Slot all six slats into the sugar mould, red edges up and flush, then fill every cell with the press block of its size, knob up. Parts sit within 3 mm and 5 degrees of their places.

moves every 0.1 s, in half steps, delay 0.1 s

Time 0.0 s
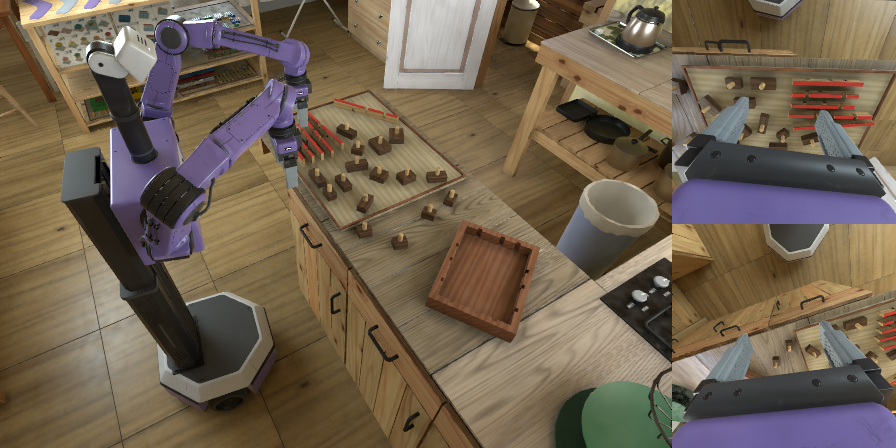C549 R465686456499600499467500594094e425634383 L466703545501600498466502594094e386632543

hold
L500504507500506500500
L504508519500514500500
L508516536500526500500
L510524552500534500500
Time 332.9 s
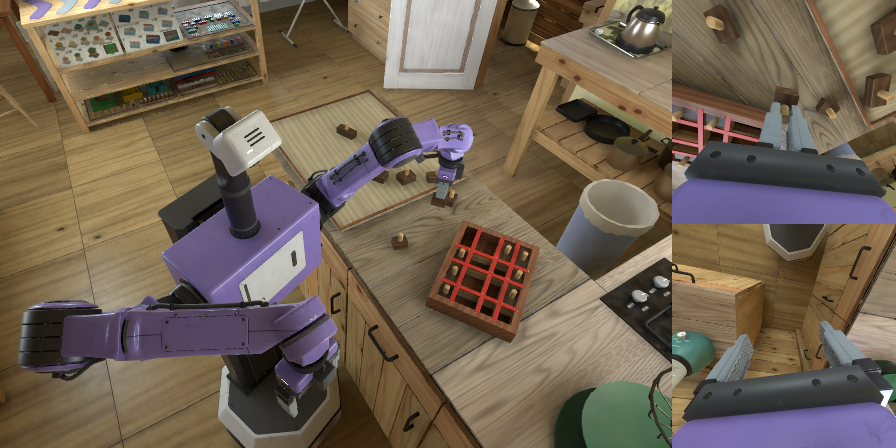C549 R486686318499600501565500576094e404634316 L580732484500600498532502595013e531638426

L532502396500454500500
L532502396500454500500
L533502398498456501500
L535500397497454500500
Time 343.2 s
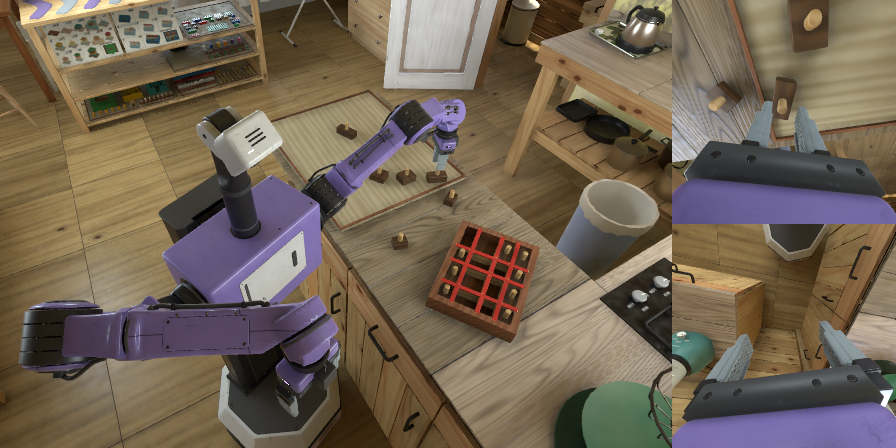C549 R487686318499600501565500576094e404634316 L589747535500600497487503599033e547657472

hold
hold
hold
hold
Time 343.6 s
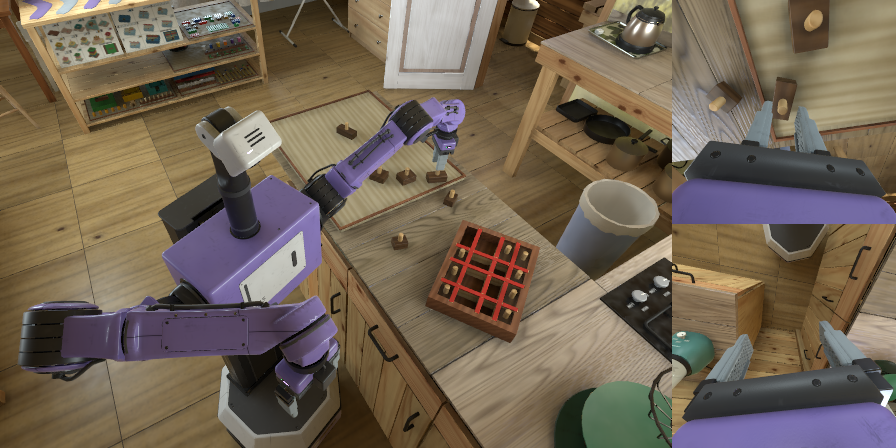C549 R486686318499600501565500576094e404634316 L588747535501600497486503599033e547657472

hold
hold
L500504500
L503512500
L504520499
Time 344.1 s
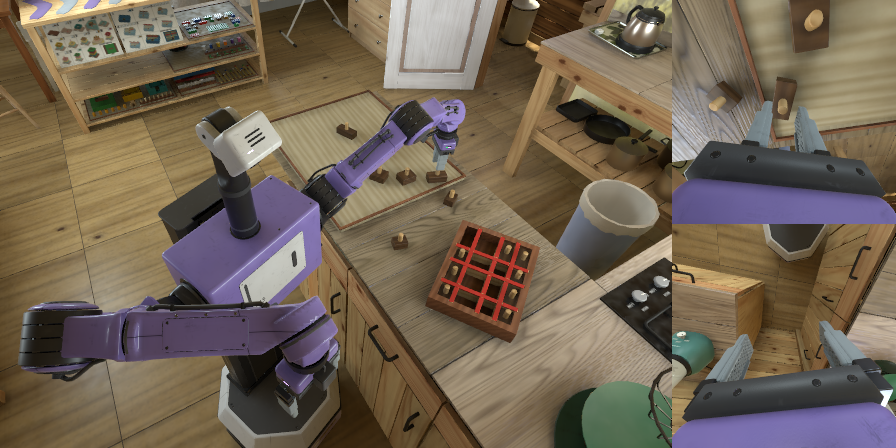C549 R486686317499600501565500576094e404634316 L589747534501600498486503599033e547657472

L504526499
L503528498
L502528499
L502524499
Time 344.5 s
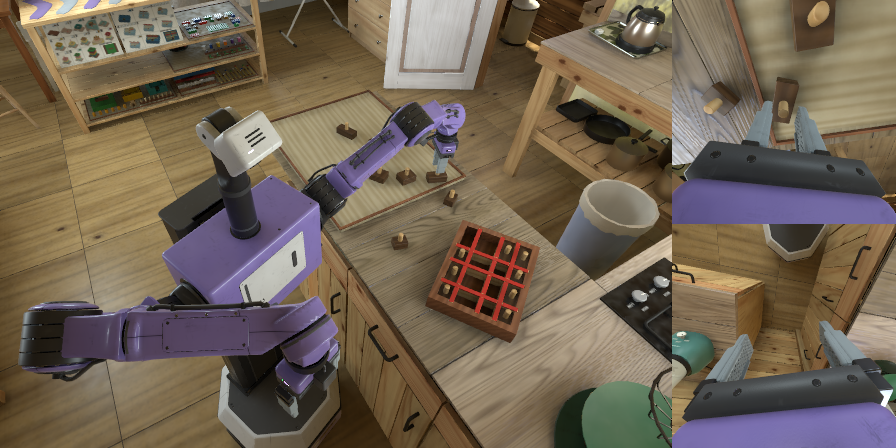C549 R486686317499600501565500576094e404634316 L589751534501600497486503599033e548659473

L502518499
L502510499
L500504500
hold
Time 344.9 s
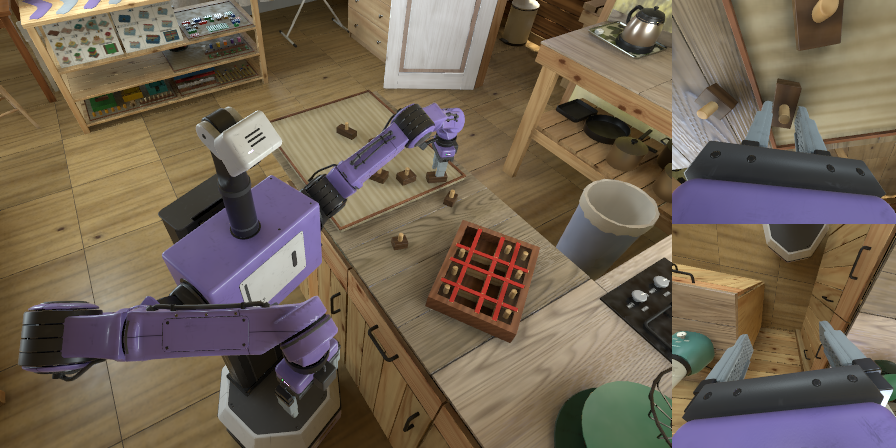C549 R486686318499600501565500576094e404634316 L590754534501600497486503599033e548660474

hold
L500500500500500500494
hold
L500500500500500500494
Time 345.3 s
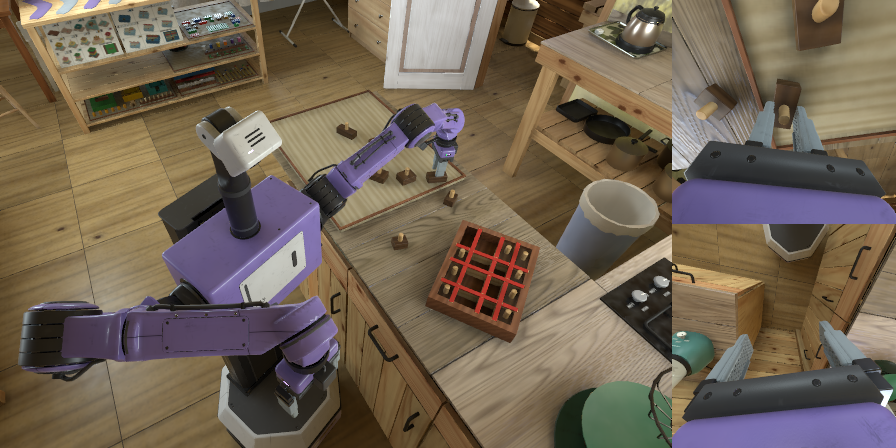C549 R486686317499600501565500576094e404634316 L590755534501600497486503599027e548660474

hold
L500498500500500500494
hold
L500498500500500500494
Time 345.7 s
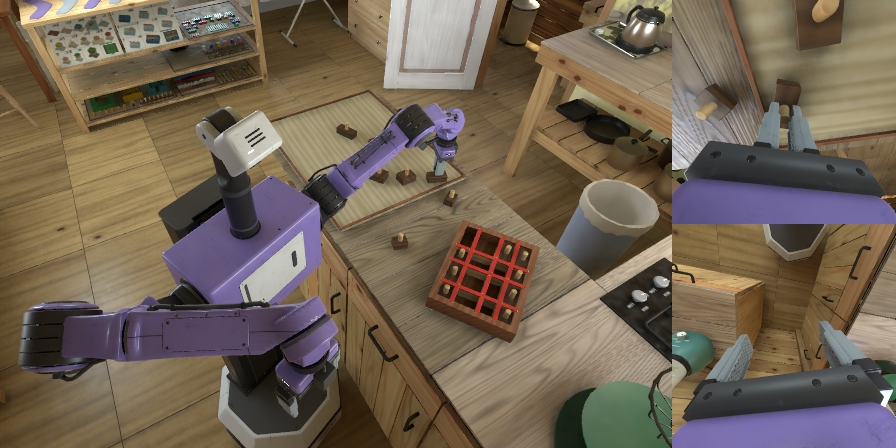C549 R486686317499600501565500576094e404634316 L590755534501600497486503599017e548660474

hold
L500500500500500500495
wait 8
L499476498
L500450497
L502414499
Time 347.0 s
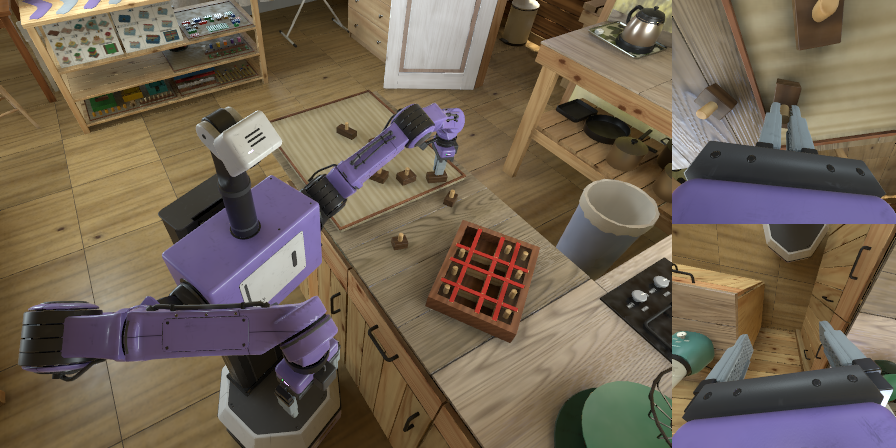C549 R486686317499600501565500576094e404634316 L590754534501600497486503599014e548660474

L502396496
L505396472500494500500
L510416441500488500500
L514450406498480501500e495460420
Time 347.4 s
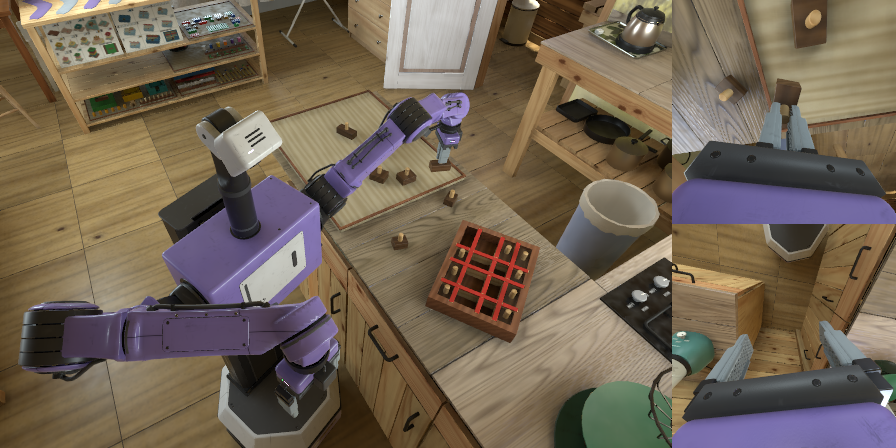C549 R486686318499600501565500576094e404634316 L590740534501600498486502599014e545653470

L518476384498476501500
L521494374498472501500
L523500373498472501500
L523502378498472501500
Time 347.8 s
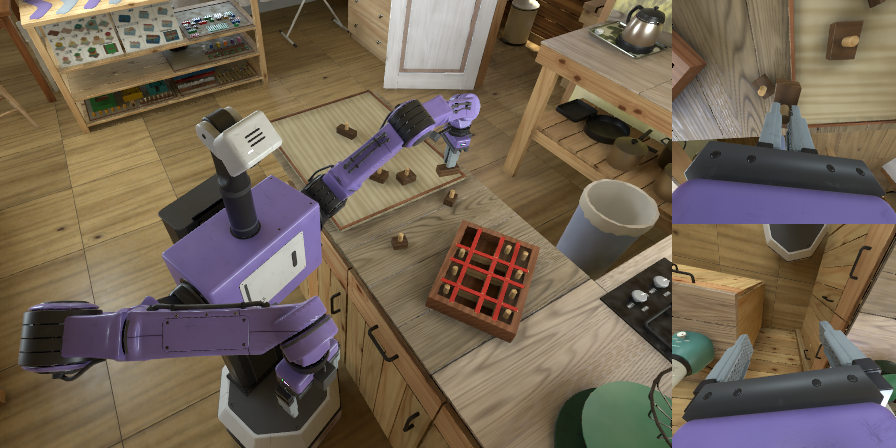C549 R486686317499600501565500576094e404634316 L593732515501600498473502596014e544647456

L522502379498472501500
L521502377500472500500e490496414
L518502374500472500500e486498412
L517498372500474500500e483500414
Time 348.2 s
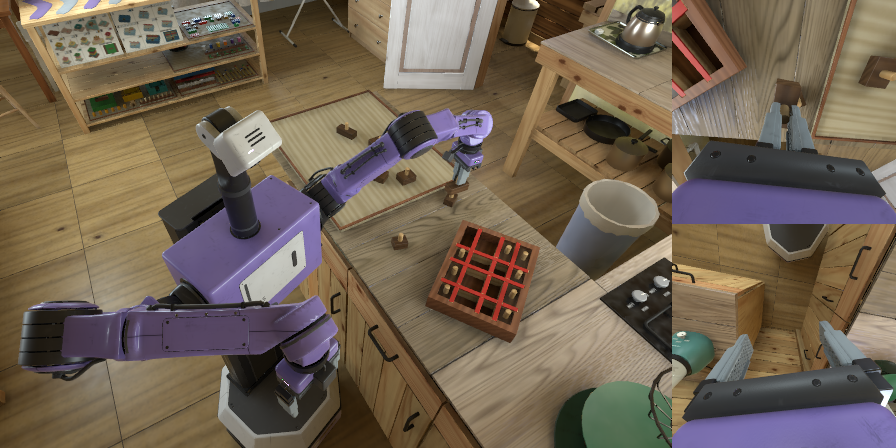C549 R486686318499600501565500576094e404634316 L596732497501600498459502591014e542644441

L519496371498474501500e479500422
L517496372498474501500e478504427
L518498374498472501500e478508432
L521502374498472501500e478510435
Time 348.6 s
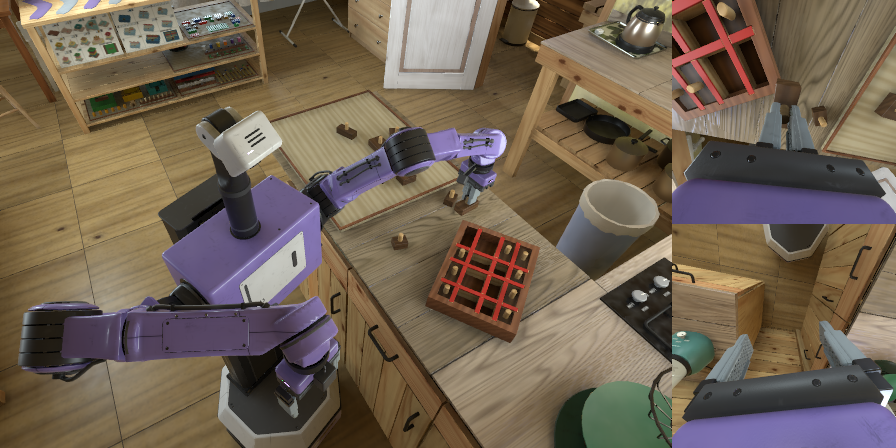C549 R486686317499600501565500576094e404634316 L600731472502600499443502582014e539645427

L523502373500472500500e480514438
L523502373499472498500e481516442
L521502374499472498500e481516445
L521500374497472500500e482518451
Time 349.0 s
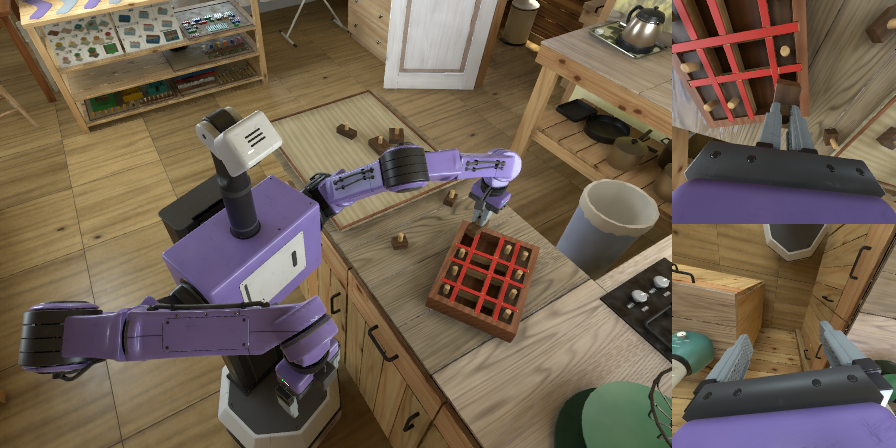C549 R486686317499600501565500576094e404634316 L604732450502600499430502571014e535647415

L519500376498474501500
L519498376500474500500
L519502378500474500500
L520512383499474498500
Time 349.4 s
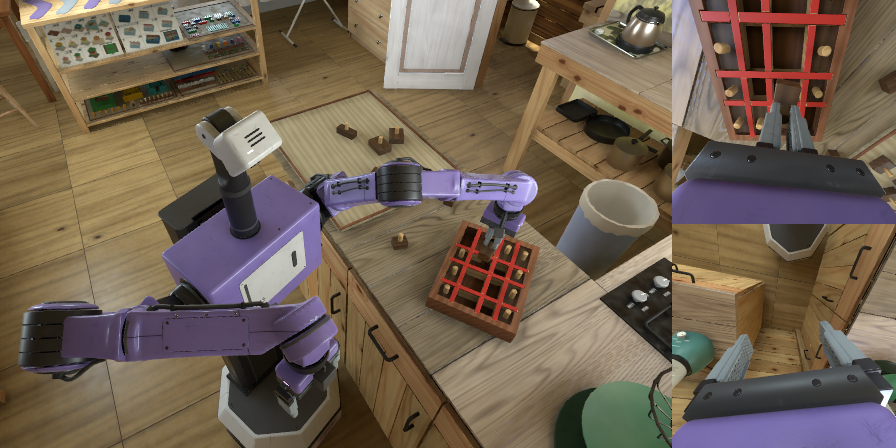C549 R486686317499600501565500576094e404634316 L607732428502600499419502559014e532650407

L516526395497476500500
L511538429
L506546464500492500500e508530480
L502534489
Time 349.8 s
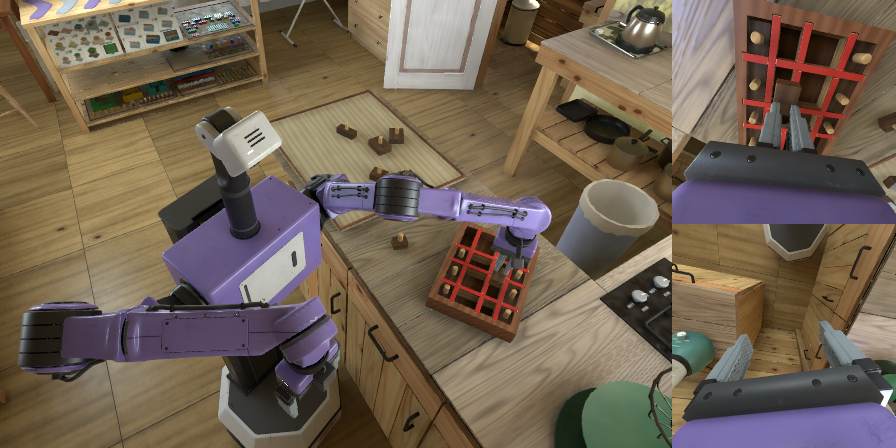C549 R486686317499600501565500576094e404634316 L610735409502600499412502547014e532655402

hold
L498504501
hold
hold
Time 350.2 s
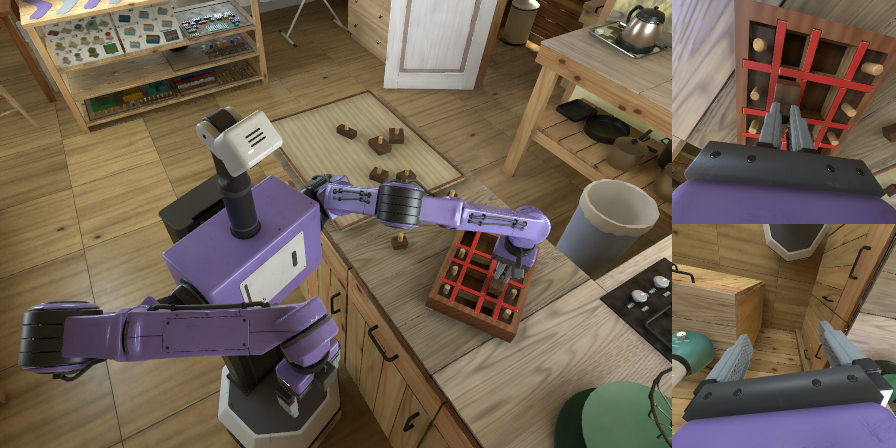C549 R486686317499600501565500576094e404634316 L611740408502600499411502546014e533658400

hold
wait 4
L500502500
L500504500
L500508500
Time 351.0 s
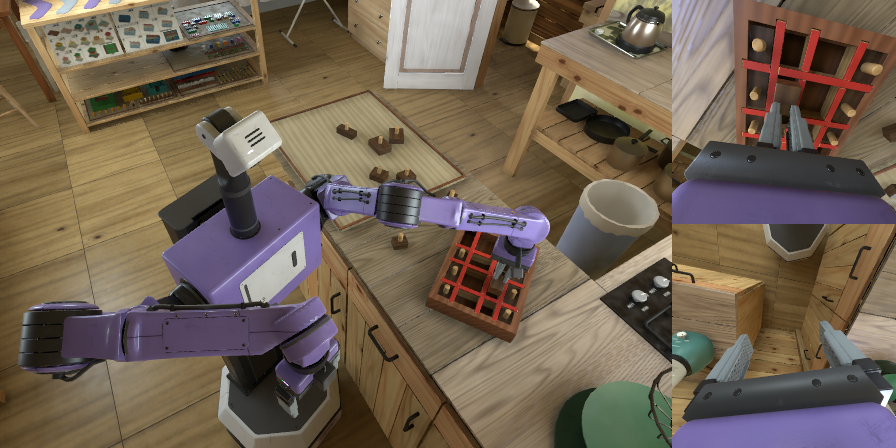C549 R486686317499600501565500576094e404634316 L611740408502600499411502546014e533658400

L500510500
L500512500
L500512500
L500512500
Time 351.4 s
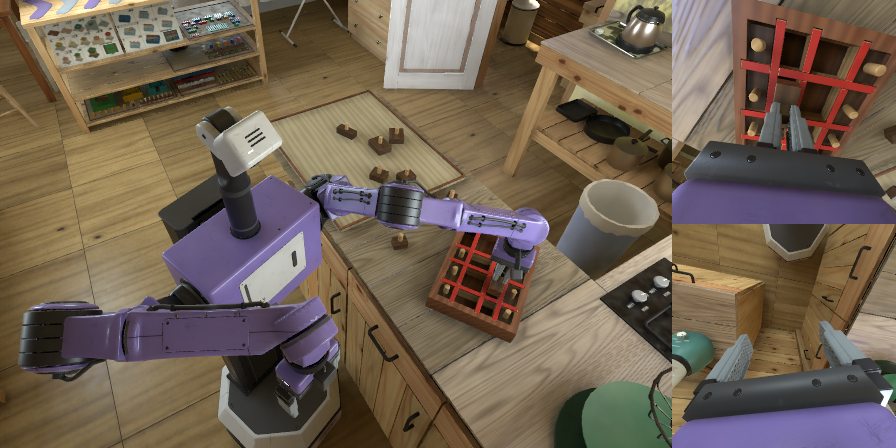C549 R486686317499600501565500576094e404634316 L611741408502600500411502546014e533658400

L500512500
L500512500
L500512500
L500510500
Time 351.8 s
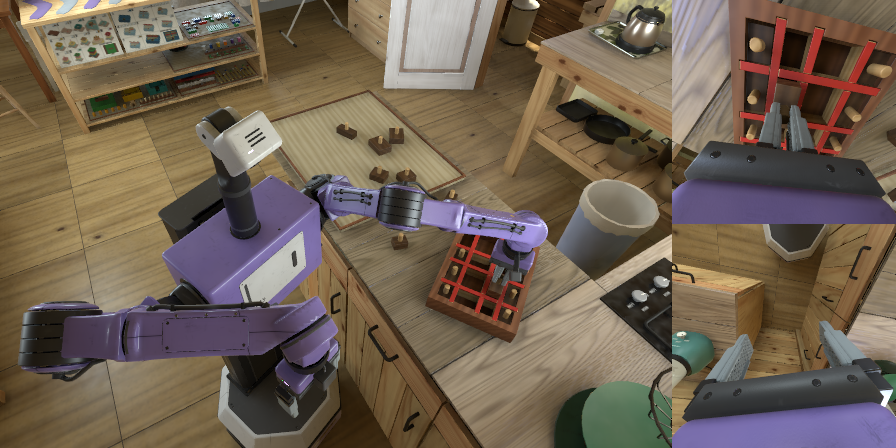C549 R486686317499600501565500576094e404634316 L611744408502600499411502546014e534659400

L500508500
hold
hold
hold
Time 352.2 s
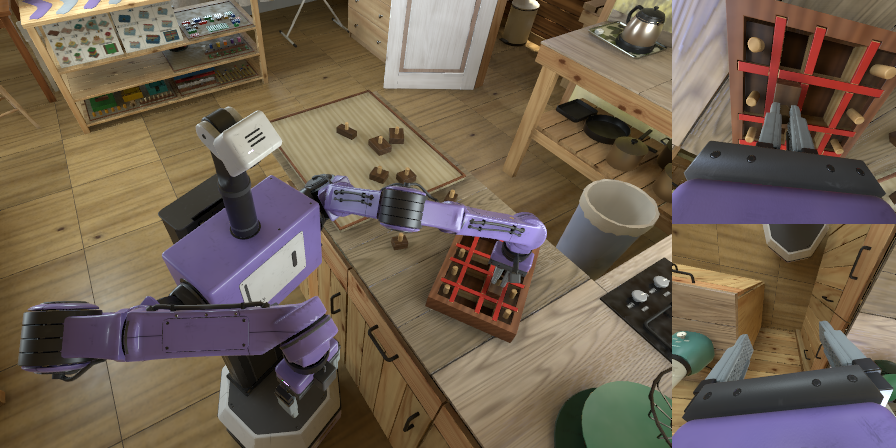C549 R486686317499600501565500576094e404634316 L611745408502600500411502546014e534660400

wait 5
L500504500
L500508500
L500514500
L500518500
L500520500
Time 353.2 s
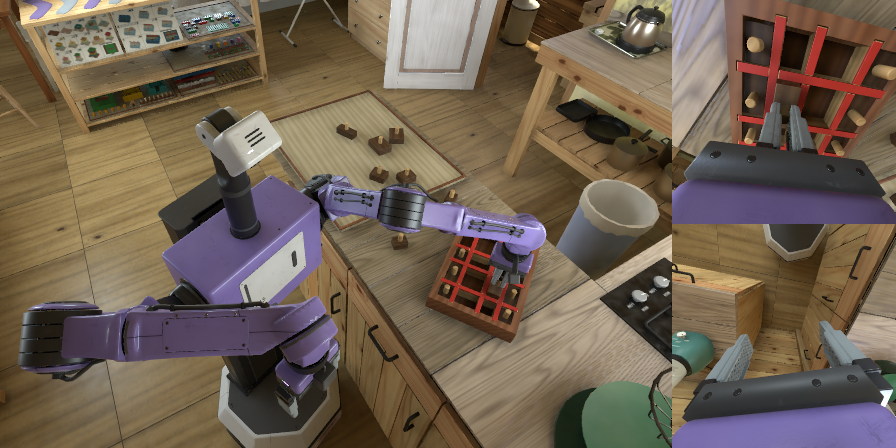C549 R486686317499600501565500576094e404634316 L611746408502600500411502546014e534660400

L500520500
L500520500
L498520501
L498518501
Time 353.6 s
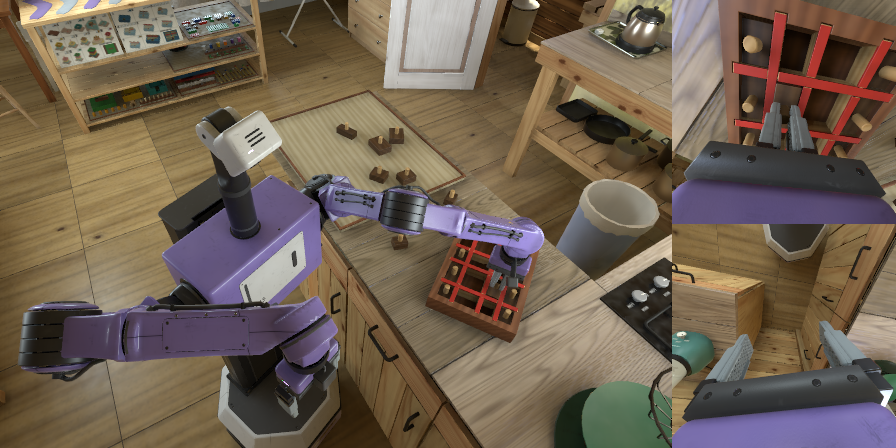C549 R486686317499600501565500576094e404634316 L611750408502600500411502546014e535662400

L498512501
L500506500
hold
hold
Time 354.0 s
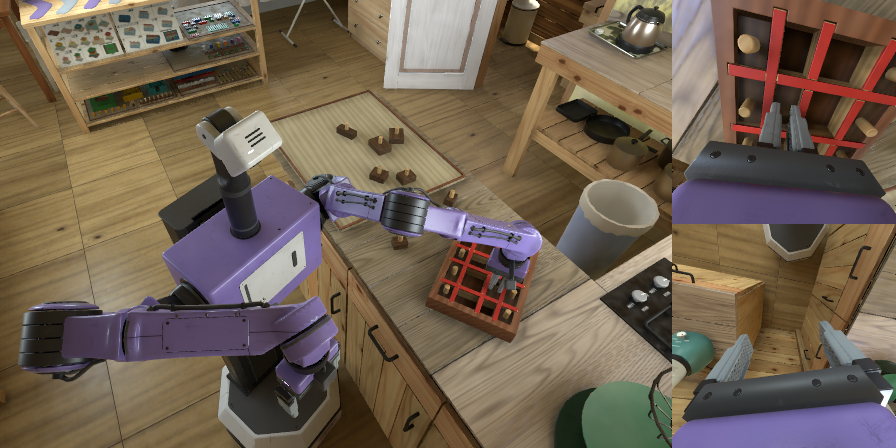C549 R486686317499600501565500576094e404634316 L611753408502600499411502546014e536663400

L500500500500500500520
hold
hold
L500500500
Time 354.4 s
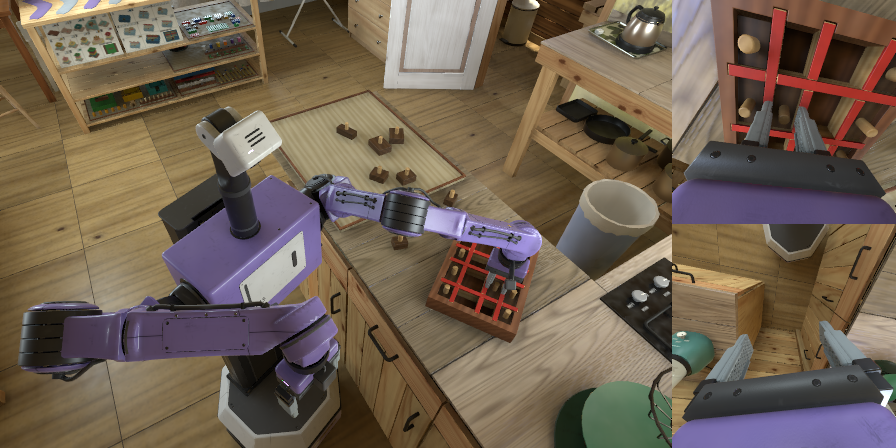C549 R486686317499600501565500576094e404634316 L611753408502600499411502546034e536663400

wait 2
L498478501e492492499
L496454505e486482500
L497428524e483468510
L495422548500502500500e488460521
L492442582e496462530
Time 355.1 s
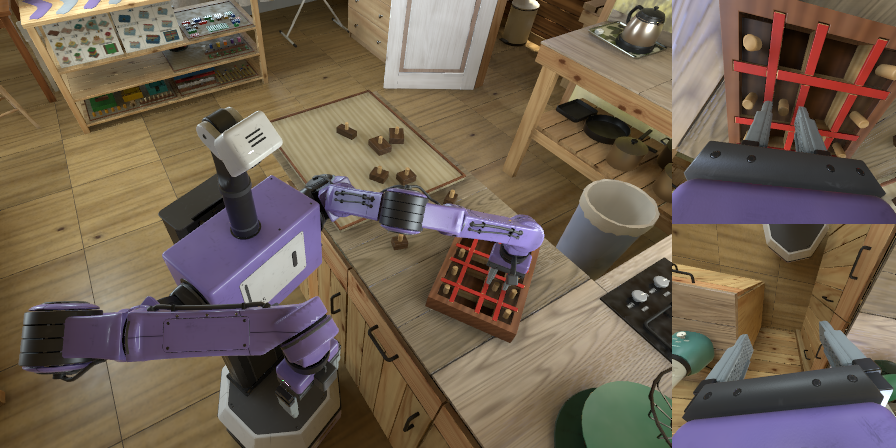C549 R486686317499600501565500576094e404634316 L610747409502600499411503546034e534660400

L488470607e507470534
L484492622498502501500e514478537
L485500624500504500500
L485502624500504500500
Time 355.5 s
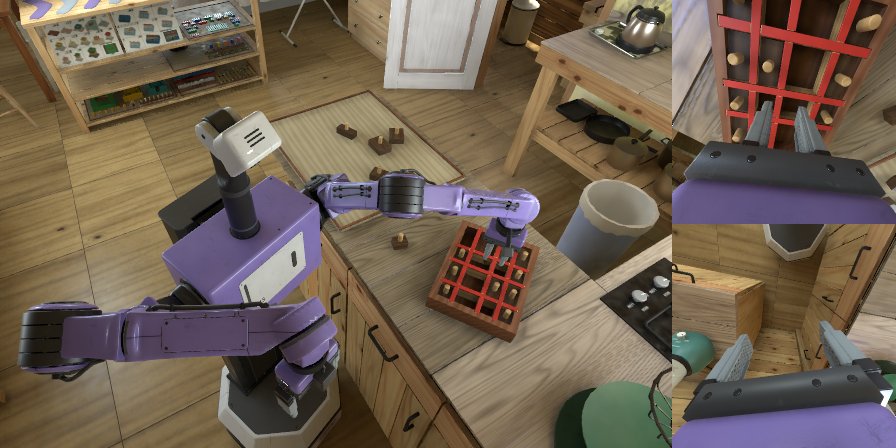C549 R486686317499600501565500576094e404634316 L609739425503600499412503547034e534654405

L484500622
L481502622501504502500
L481502622e526492550
L483502625e527496552
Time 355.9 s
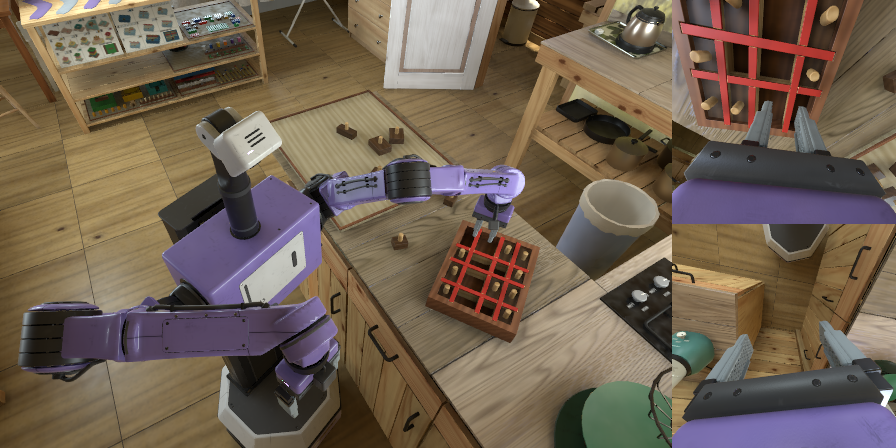C549 R486686317499600501565500576094e404634316 L606739446502600498413503549034e538651414

L485502624500502500500e528498556
L485502624500504500500e529500561
L482502623
L483500625502504499500
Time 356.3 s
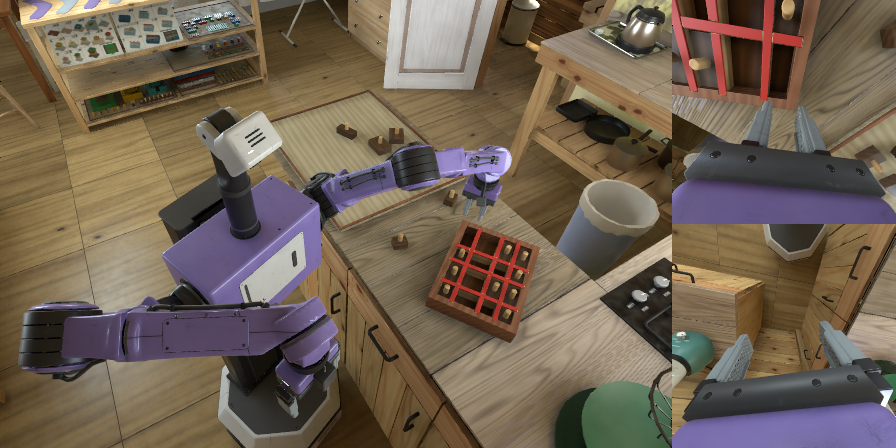C549 R486686317499600501565500576094e404634316 L604740468502600498414503551034e543651424

L484498622
L484498622502502499500
L482502619
L483522608500502500500e523524570
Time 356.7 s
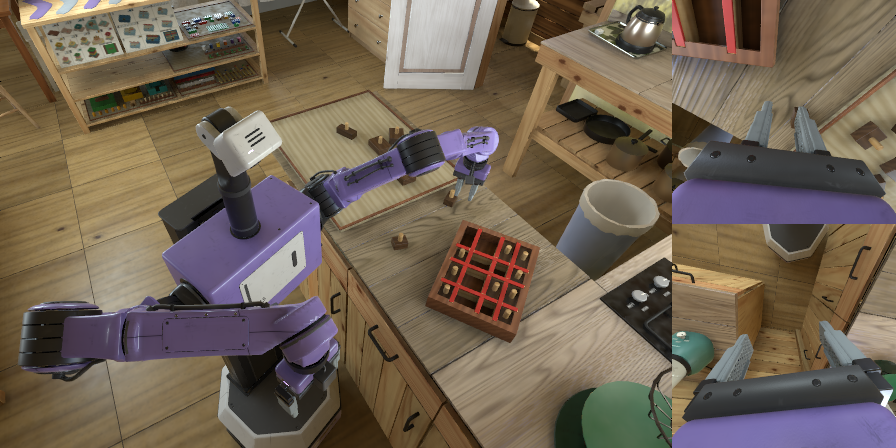C549 R486686317499600501565500576094e404634316 L601739489502600498415503552034e548651437

L485542592
L490556559503502500500
L496556530
L502538506502502499500
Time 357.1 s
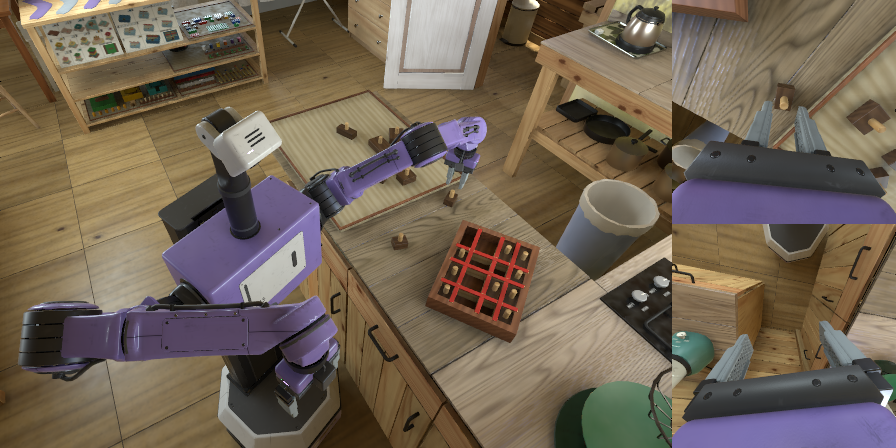C549 R486686318499600501565500576094e404634316 L598745506502600498415503553034e552656448

hold
hold
hold
hold
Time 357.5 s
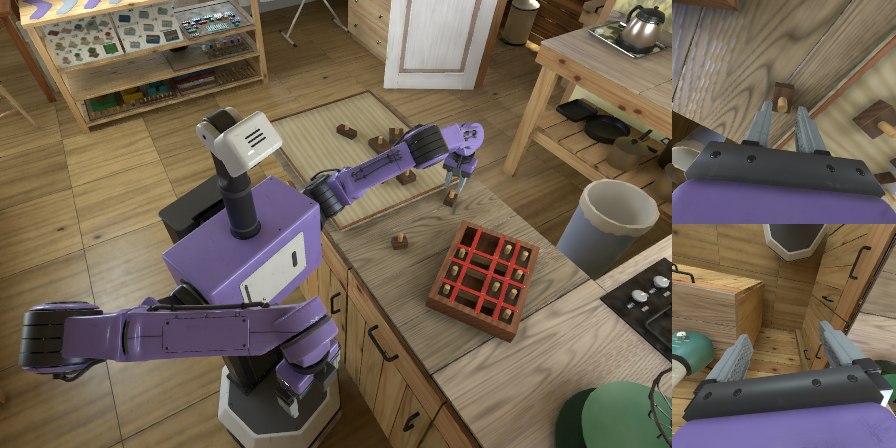C549 R486686317499600501565500576094e404634316 L599750507502600499416503554034e553658449

L500500500
hold
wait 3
L500506500
L503512500
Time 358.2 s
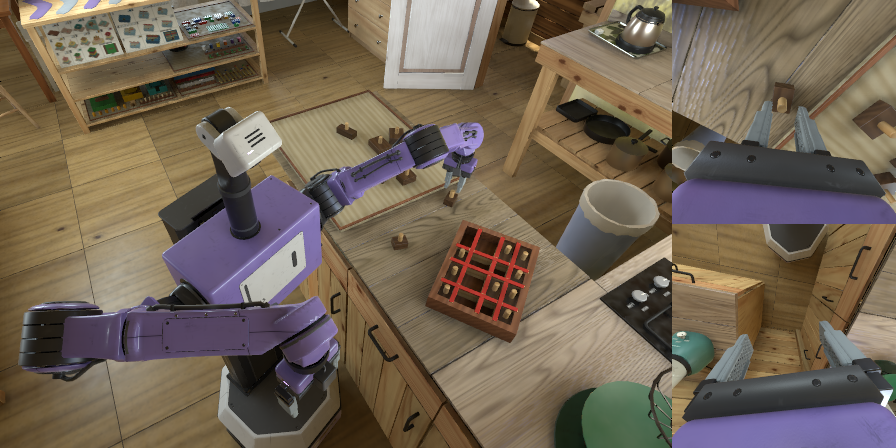C549 R486686317499600501565500576094e404634316 L598750507502600499416503554034e553658449

L503520500
L503526500
L503530500
L502530499
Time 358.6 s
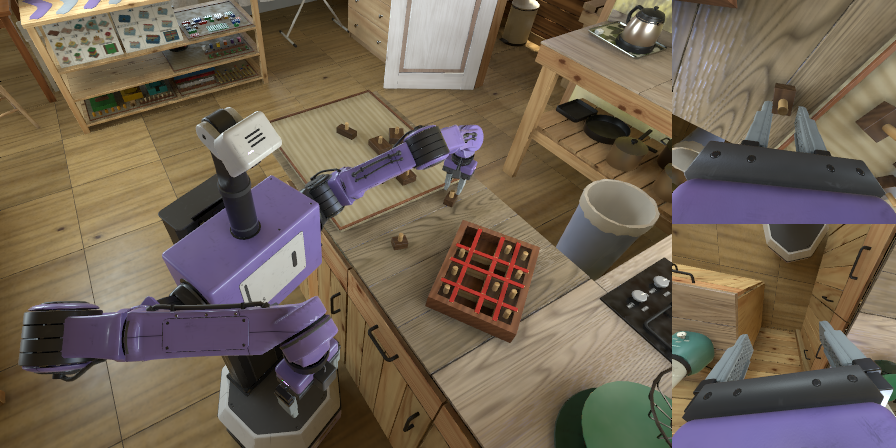C549 R486686317499600501565500576094e404634316 L599753507502600499416503554034e554659450

L502524499
L502518499
hold
hold
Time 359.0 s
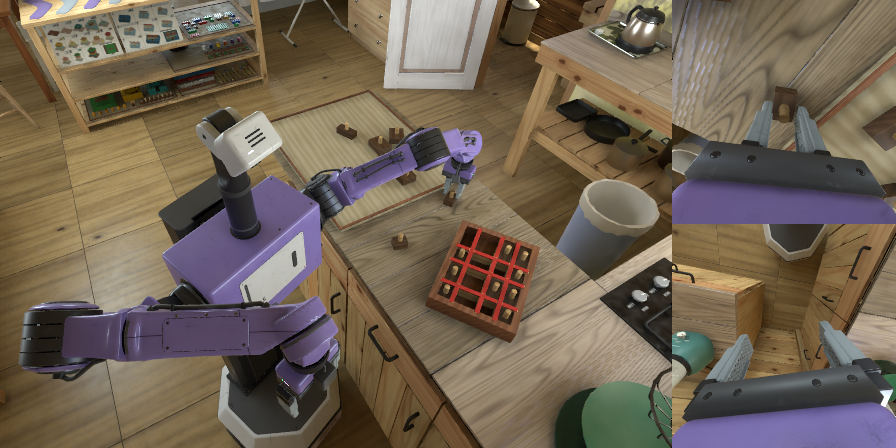C549 R486686317499600501565500576094e404634316 L599757507502600499416503554034e555661451

hold
L500500500500500500494
hold
L500500500500500500494
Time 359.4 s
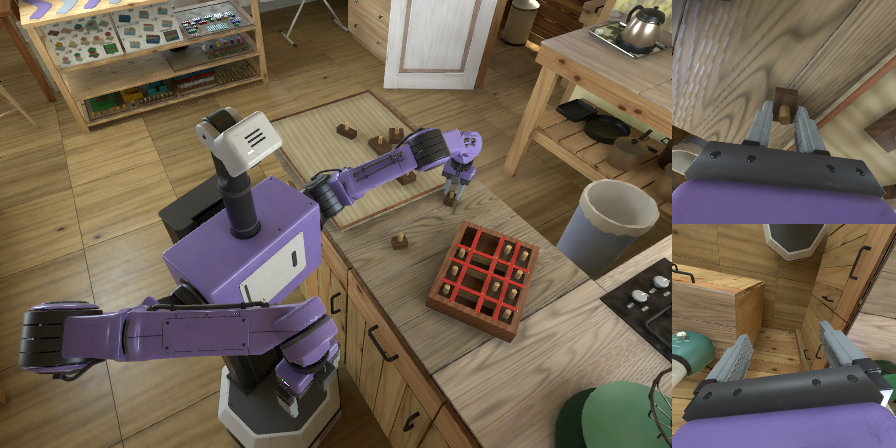C549 R486686317499600501565500576094e404634316 L599758507502600499416503554027e555661451

hold
L499500498500500500494
hold
L500500500500500500495
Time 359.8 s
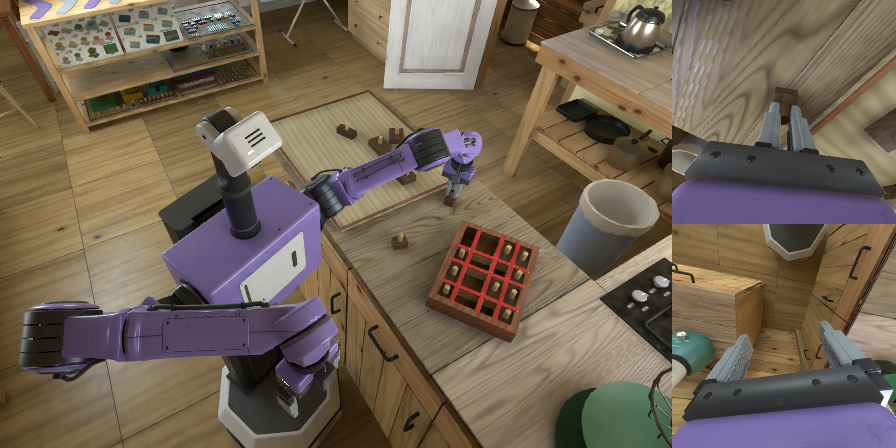C549 R486686317499600501565500576094e404634316 L599758507502600499416503554015e555661451

hold
L498500501500500500495
hold
hold
hold
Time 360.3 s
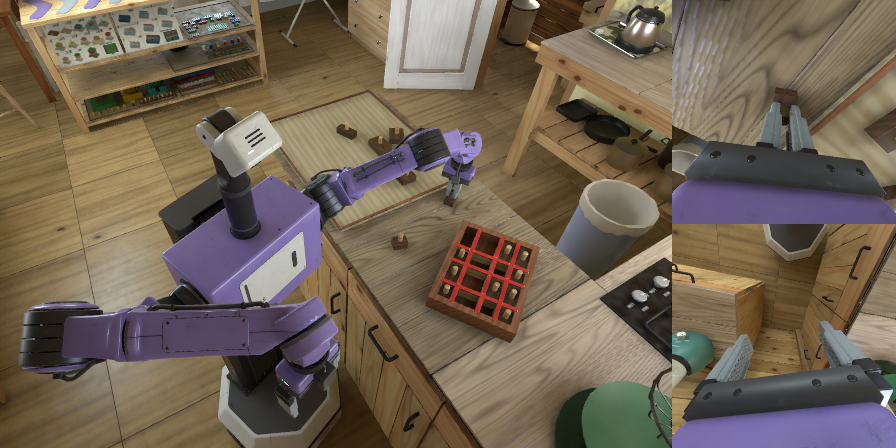C549 R486686317499600501565500576094e404634316 L599758507502600498416503554013e555661451

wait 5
L500474500
L500444500
L500408500e480464482
L500388497
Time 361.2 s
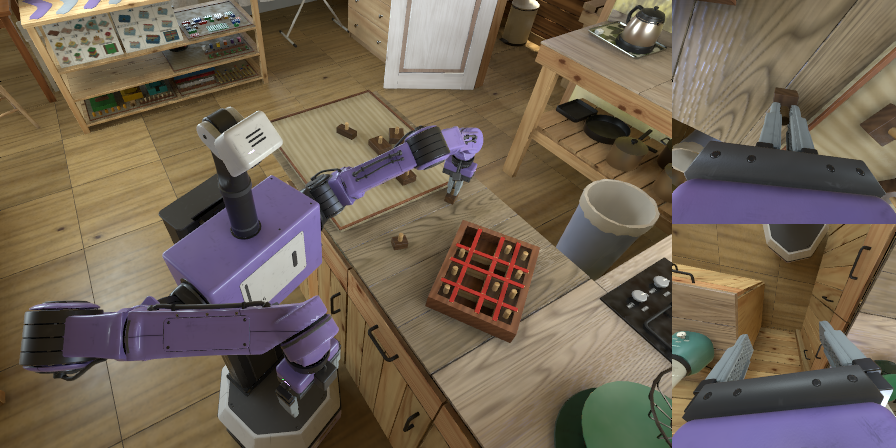C549 R487686318499600501565500576094e404634316 L599755507502600498416503554013e554660450

L504386478
L511400453500498500500
L518436418
L527470393
